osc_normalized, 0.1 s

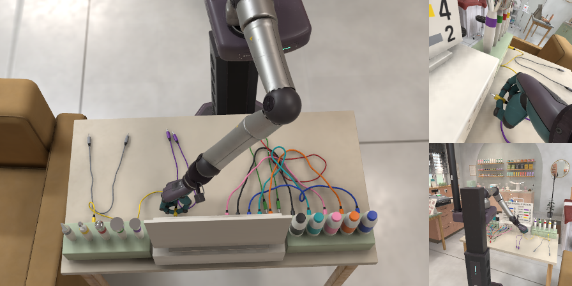R 465 -333 828, 34 -7 -94, -20 -98 0, 0, tips 18 35 106, 19 55 108, 6 45 63, -10 43 56, -22 42 51. Base. Camera 1097 -319 2581, -44 8 -90, 22 98 -1

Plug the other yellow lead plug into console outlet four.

[0.007, -0.002, 0.003, -0.001, 0.029, 0.008, 1.00, 0.000, 0.000, 0.000, 0.000, 0.000, 0.000, 0.000, 0.000, 0.000, 0.000, 0.000, 0.000, 0.000, 0.000, 0.000, 0.000, 0.000, 0.000]
